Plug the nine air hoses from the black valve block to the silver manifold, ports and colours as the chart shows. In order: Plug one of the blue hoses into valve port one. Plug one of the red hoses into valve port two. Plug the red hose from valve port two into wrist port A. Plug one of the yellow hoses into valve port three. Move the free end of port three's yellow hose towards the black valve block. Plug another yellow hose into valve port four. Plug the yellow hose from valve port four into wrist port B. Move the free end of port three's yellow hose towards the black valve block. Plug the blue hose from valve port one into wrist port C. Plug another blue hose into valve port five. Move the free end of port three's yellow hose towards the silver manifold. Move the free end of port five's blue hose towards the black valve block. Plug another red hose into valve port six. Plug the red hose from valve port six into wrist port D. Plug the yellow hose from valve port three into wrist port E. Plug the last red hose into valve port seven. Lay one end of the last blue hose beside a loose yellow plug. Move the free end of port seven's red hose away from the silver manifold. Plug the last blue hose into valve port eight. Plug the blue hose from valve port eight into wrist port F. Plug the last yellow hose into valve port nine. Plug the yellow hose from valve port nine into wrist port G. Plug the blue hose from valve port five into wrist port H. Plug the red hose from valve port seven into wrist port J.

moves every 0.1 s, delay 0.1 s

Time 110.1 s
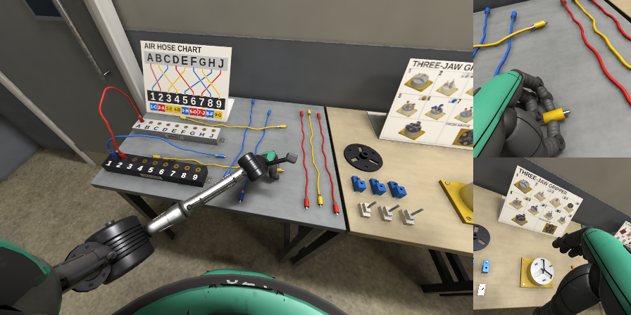C551 R631515289500600501557500582096t515488623i521606624m504606625r487607622l472604602e622515199 L537638344545589497493500400001t517466605i520443607m506457570r490460563l479461558e444596271 E505548

L520454497501508503500t502483491i502516491m500500497e509488520
L533462495501513505500t502486493i502514493m500500497r500500497l500500498e519483525
L541475493501517507500t502487493m500500497r500500497l500500498
L542484492501519508500t502489494i502512493m500500497l500500498
L539485492502520508500t502488494i501513493m500500497r500499497l500499498e527477523
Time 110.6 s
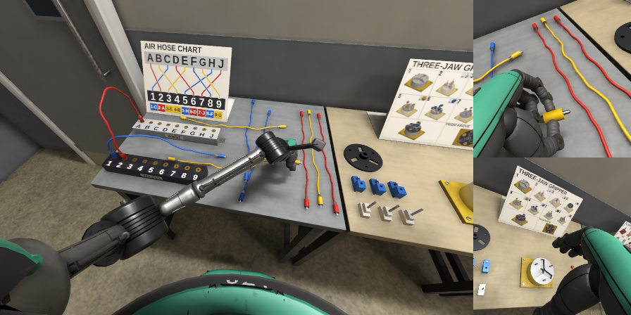C551 R631515290500600501557500582096t515488623i521606624m504606625r487607622l472604602e622515199 L552622341535593489471500404001t517466606i520443608m506456566r490460559l479461554e454588282 E505548

L537483492503520507500t502486492i501515491l500499498e523471527
L533479491504519506500t502483490i504516489m500499498e519465529
L528474491504519506500t502481489i504518488r500499499l500499499e516461527
L521468491504519506500t503479487i504520486m500499499l500499499e512460526
L514464491504519506500t503478486i505521485r500499499e507459524
